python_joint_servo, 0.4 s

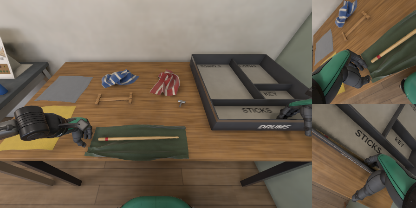R joints 35 80 -37 75 85 -73 -10, 406 -572 86, -47 0 -88, 88 0 -47, 96, tips 15 -12 123, 21 106 124, 4 106 125, -13 107 122, -28 104 102. L joints 23 89 -43 137 49 -60 59, 345 274 77, -21 0 -98, -98 0 21, 22, tips 15 -28 124, 21 -65 126, 4 -66 125, -13 -66 122, -27 -68 109. Torso joints 283. Base. Head 0 43. Camera 119 0 536, 67 0 -74, 0 -100 0
right.servo_j([0.612, 1.398, -0.639, 1.305, 1.480, -1.273, -0.169])
right.gripper.move(0.096)
right.move_thumb(0.015, -0.012, 0.123)
right.move_index(0.021, 0.106, 0.124)
right.move_middle(0.004, 0.106, 0.125)
right.move_ring(-0.013, 0.107, 0.122)
right.move_little(-0.028, 0.104, 0.102)
left.servo_j([0.409, 1.558, -0.750, 2.399, 0.854, -1.045, 1.032])
left.gripper.move(0.022)
left.move_thumb(0.015, -0.028, 0.124)
left.move_index(0.021, -0.065, 0.126)
left.move_middle(0.004, -0.066, 0.125)
left.move_ring(-0.013, -0.066, 0.122)
left.move_little(-0.027, -0.068, 0.109)
torso.move(0.283)
base.move(0.000, 0.000, 0.000)
head.move(-0.001, 0.749)

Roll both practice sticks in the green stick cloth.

right.servo_j([0.590, 1.404, -0.645, 1.310, 1.489, -1.246, -0.168])
right.move_middle(0.004, 0.107, 0.125)
right.move_ring(-0.013, 0.106, 0.122)
left.gripper.move(0.023)
left.move_thumb(0.015, -0.027, 0.124)
left.move_middle(0.004, -0.066, 0.126)
